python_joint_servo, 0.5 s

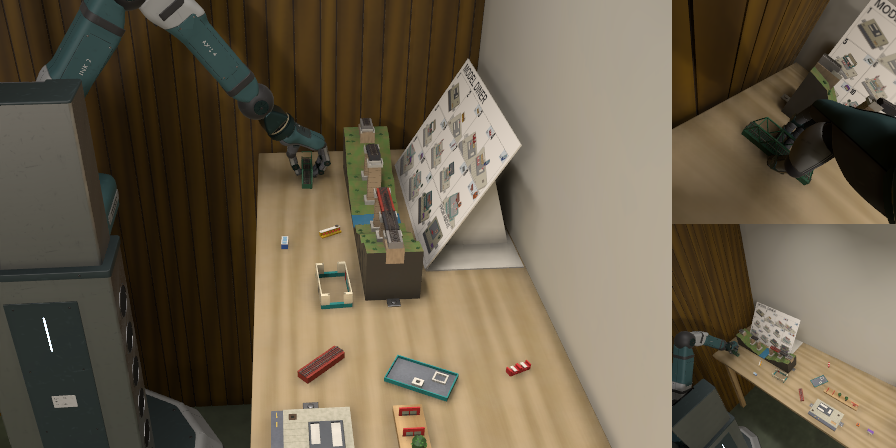R joints 71 28 118 -4 18, 262 -509 17, 19 2 -98, 8 -100 0, 22, tips 15 27 124, 21 65 125, 4 62 125. Torso joints 581. Base. Camera -1305 -440 867, 84 -7 -54, -8 -100 1
arm.servo_j([1.237, 0.480, 2.052, -0.062, 0.314])
arm.gripper.move(0.022)
arm.move_thumb(0.015, 0.027, 0.124)
arm.move_index(0.021, 0.065, 0.125)
arm.move_middle(0.004, 0.062, 0.125)
torso.move(0.581)
base.move(0.000, 0.000, 0.000)

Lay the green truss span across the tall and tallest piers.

arm.servo_j([1.237, 0.361, 2.029, 0.083, 0.316])
arm.gripper.move(0.006)
arm.move_thumb(0.016, 0.038, 0.122)
arm.move_index(0.021, 0.058, 0.124)
arm.move_middle(0.004, 0.061, 0.124)
